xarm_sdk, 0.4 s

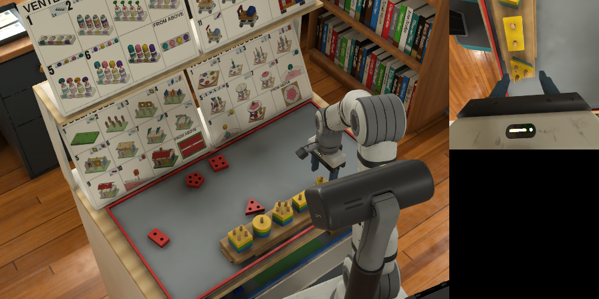R 450 -99 943, 0 0 -100, 98 21 0, 64. Base. Camera -503 559 2299, 63 -24 -74, -38 -92 -3
arm.set_servo_cartesian([450.2, -98.9, 943.1, 179.9, 0.2, 101.9])
arm.set_gripper_position(491)
base.move(0.0, 0.0, 0.0)

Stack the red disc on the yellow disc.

arm.set_servo_cartesian([511.2, -149.6, 960.1, 179.9, 0.1, 101.9])
base.move(-0.1, 0.0, 0.0)
